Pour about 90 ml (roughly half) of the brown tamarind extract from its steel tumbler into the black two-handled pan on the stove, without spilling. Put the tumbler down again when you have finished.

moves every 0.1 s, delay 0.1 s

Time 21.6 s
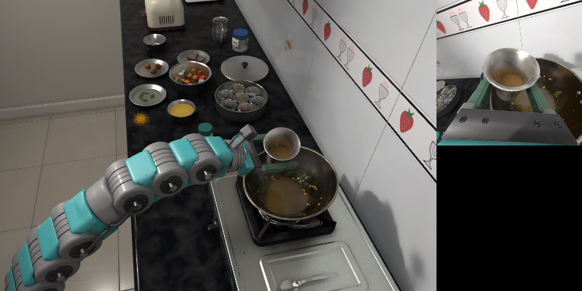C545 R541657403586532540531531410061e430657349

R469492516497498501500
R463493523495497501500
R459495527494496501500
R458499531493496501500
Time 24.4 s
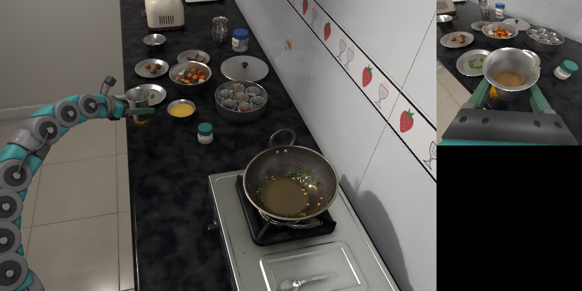C545 R439698494559549564574499433061e375671392

R496519502500499500500e492512505
R499513501
R499509499
R499503499
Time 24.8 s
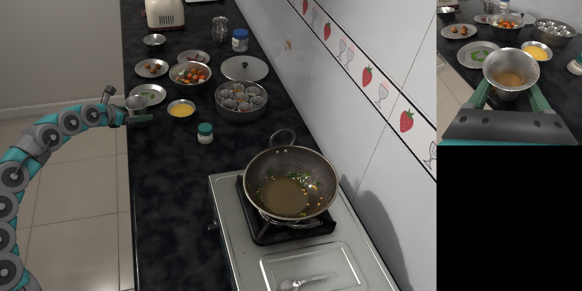C545 R437708497557548566576500435061e372675394

hold
R501501499
hold
hold
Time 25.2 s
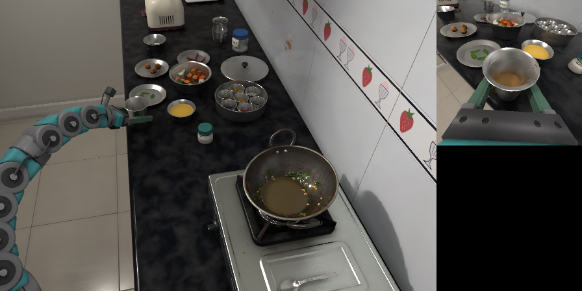C545 R436708496557548566576500435061e372676394

hold
hold
hold
hold
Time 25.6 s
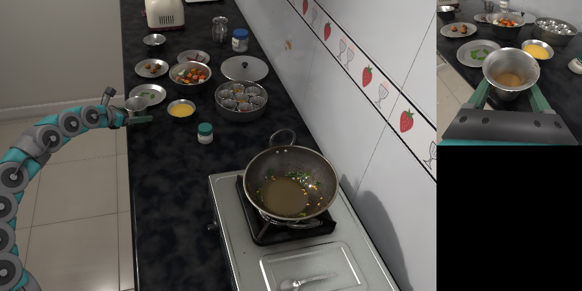C545 R436708496557548566576500435061e372676394

hold
hold
hold
hold
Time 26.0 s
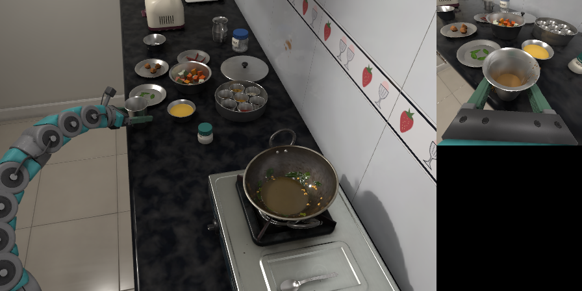C545 R436708496557548566576500435061e372676394

hold
R500499499
hold
hold
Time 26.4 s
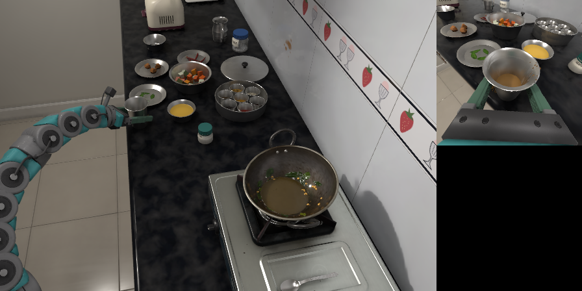C545 R436708496557549566576500435061e372676394

hold
hold
hold
hold
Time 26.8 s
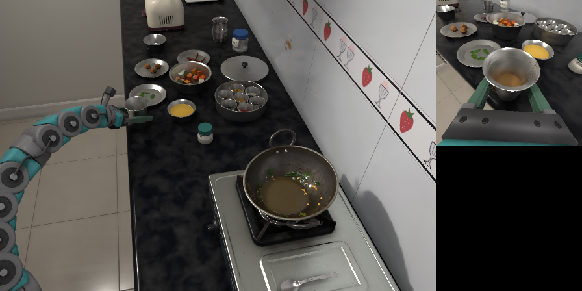C545 R436708497557549566576500435061e372676394

hold
hold
R500499499500500500519
hold
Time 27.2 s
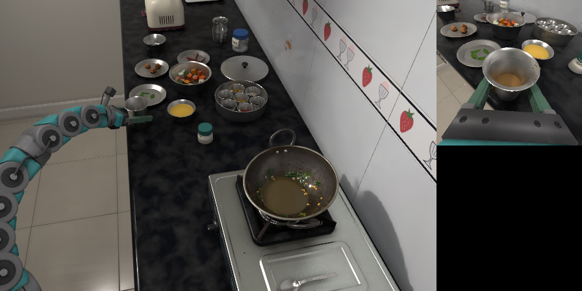C545 R436708497557549566576500435061e372676394

hold
hold
hold
hold
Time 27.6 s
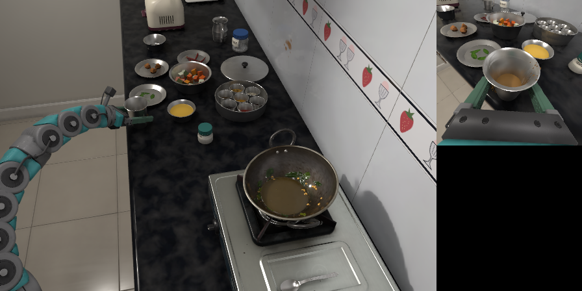C545 R436708497557549566576500435076e372676394

hold
hold
R499498497
R497497494
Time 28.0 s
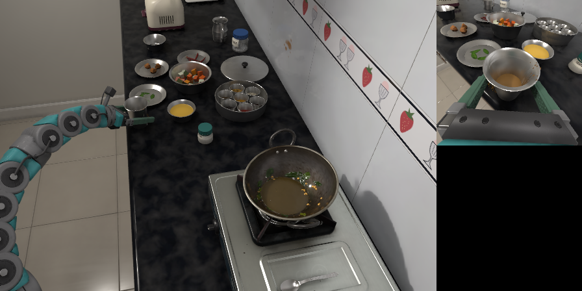C545 R436708497557549566576500435080e372676394

R493493489
R487488483
R481482477
R477479472
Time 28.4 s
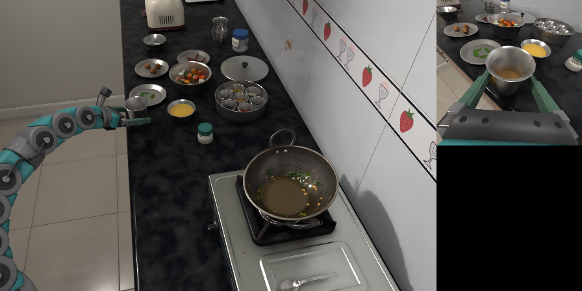C545 R433706492557548566576500435080e368674390

R475479471
R478480474
R483485479
R489491486
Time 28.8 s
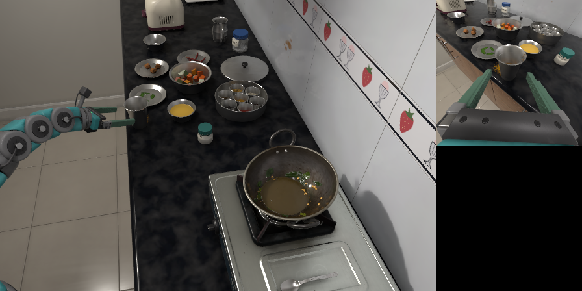C545 R423697481557548567576500435080e359669378

R494494491
hold
hold
hold
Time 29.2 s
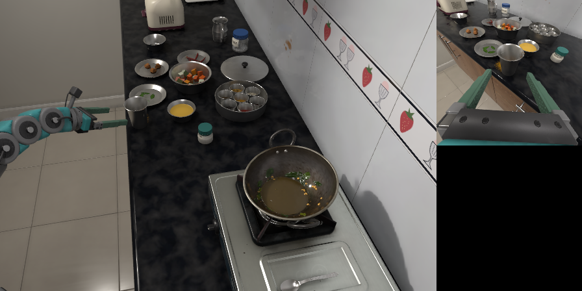C545 R419694477557548566576500435080e357668374

hold
hold
R501499498
R502499498
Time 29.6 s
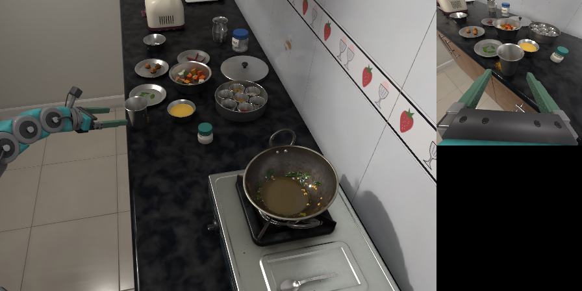C545 R419694477557549566576500435080e357668374

hold
hold
R500499499
hold
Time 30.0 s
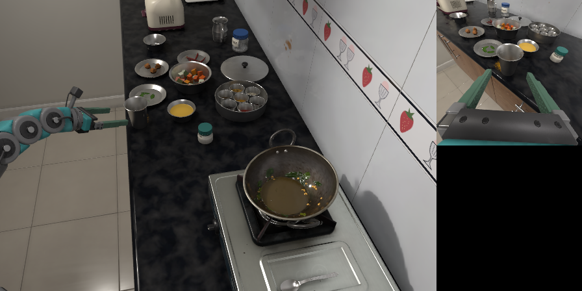C545 R420694476557549566576500435080e357667374

hold
hold
hold
hold
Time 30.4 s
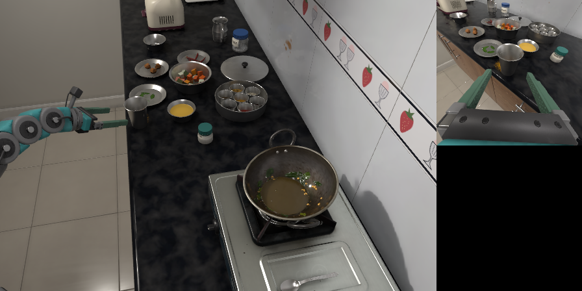C545 R420694477557549566576500435080e357667374

hold
hold
hold
hold
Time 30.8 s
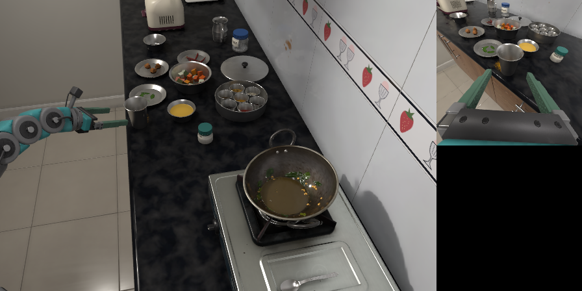C545 R420694477557549566576500435080e357667374

hold
hold
hold
hold
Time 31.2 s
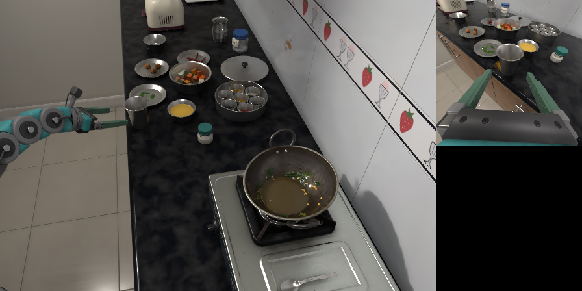C545 R420694477557549566576500435080e357667374

hold
hold
hold
hold
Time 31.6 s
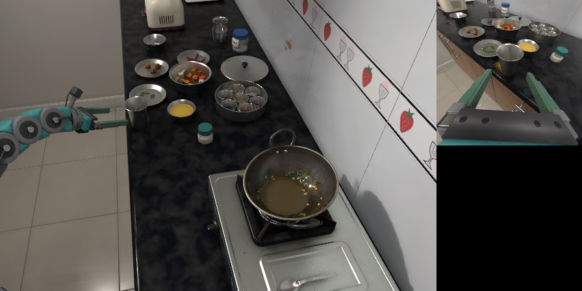C545 R420694477557549566576500435080e357667374

hold
hold
hold
hold
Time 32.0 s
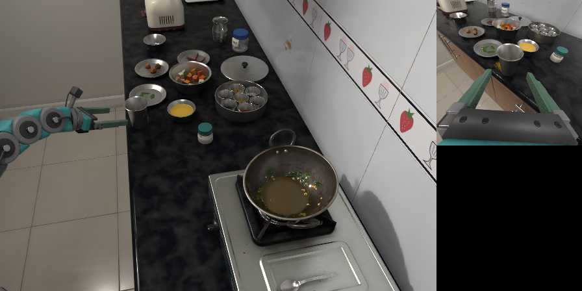C545 R420694477557549566576500435080e357667374

done
